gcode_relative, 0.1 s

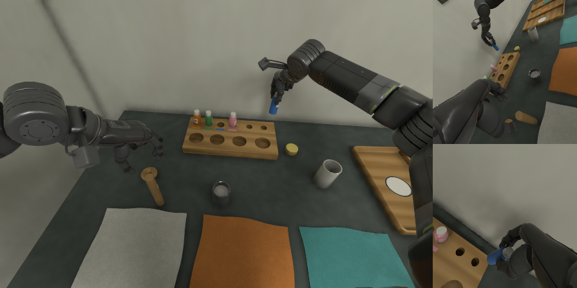R 641 -355 171, 0 0 -100, 97 -24 0, 22, tips 15 26 124, 23 63 125, 6 64 125, -10 41 57, -22 42 51. L 400 94 214, 0 0 -100, -54 84 0, 52, tips 15 -13 125, 24 -80 125, 6 -80 125, -10 -40 66, -21 -39 59. Base. Head -11 46. Camera 88 -17 591, 66 -14 -74, -20 -98 1

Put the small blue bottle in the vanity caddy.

T1 G91 G1 X3.7 Y18.1 Z3.7 A0.0 B-0.1 C0.6 S7.2
T1 M100 (ring) 0.1 1.6 -1.1
T2 G91 G1 X0.0 Y0.0 Z0.0 A0.0 B0.0 C0.0 S52.5
